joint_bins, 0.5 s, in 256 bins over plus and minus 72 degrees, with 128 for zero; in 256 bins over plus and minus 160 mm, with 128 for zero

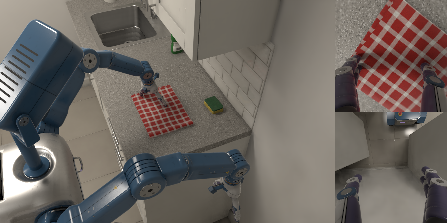R joints 131 0 65 0 -64 -90, 659 -225 1015, 0 0 -100, 0 100 0, 126, tips 0 -75 146, 12 74 147, -12 74 147. L joints 132 32 77 -37 -40 122, 626 482 930, 19 15 -97, 54 -84 -3, 126, tips 0 75 146, 12 -74 147, -12 -74 147. Torso joints 717. Camera 253 -686 2095, 25 65 -72, 93 -38 -2

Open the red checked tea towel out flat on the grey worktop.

128 128 128 128 128 128 255 128 128 128 128 128 128 128 128 128 127 129 125 129 127 126 254 128 128 128 128 128 128 128 127 127 128
